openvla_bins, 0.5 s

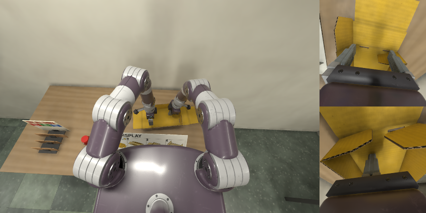R 80 54 1009, -26 51 82, 9 86 -50, 0. L -66 78 962, -1 50 86, -10 -86 50, 94. Base. Camera 915, 0 -51 -86

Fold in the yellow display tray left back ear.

128 128 128 128 128 128 0 110 130 129 128 128 128 255 128 128 128
